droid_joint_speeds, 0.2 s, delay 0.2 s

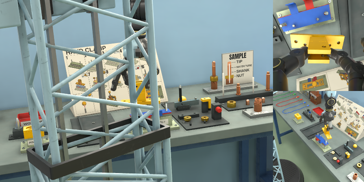R joints 62 59 3 119 -13 3 -98, 330 -430 159, 3 3 -100, 64 77 4, 31, tips 0 -29 175, 30 94 176, 0 26 178, -30 95 176. Torso joints 898. Camera -952 478 585, 79 -55 -28, -59 -81 -7

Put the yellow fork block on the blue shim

[0.21, -0.07, 0.00, 0.15, -0.37, -0.03, -0.35, 0.89, 0.000, 0.000, 0.000, 0.000, 0.000, 0.000, 0.000, 0.000, 0.000, 0.000, 0.000, 0.000, -0.001]
